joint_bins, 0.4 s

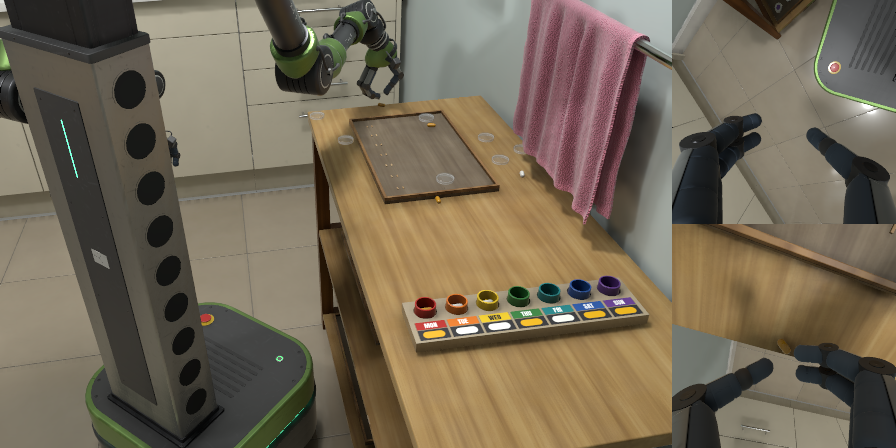R joints -15 27 71 -25 -66 -139, 677 -106 789, 0 0 -100, -92 38 0, 20, tips 0 -19 130, 12 18 131, -12 18 131. L joints 8 -43 123 0 -99 0, 189 237 687, 34 5 -94, -93 -14 -34, 49, tips 0 34 146, 12 -33 147, -12 -33 147. Torso joints 577. Base. Camera -734 -982 1482, 67 49 -55, 58 -81 -3

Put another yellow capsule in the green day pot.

127 128 116 124 138 136 40 128 128 128 128 128 128 128 128 128 128 128 128 128 128 128 100 128 128 128 128 128 128 128 128 128 128 128 128 128
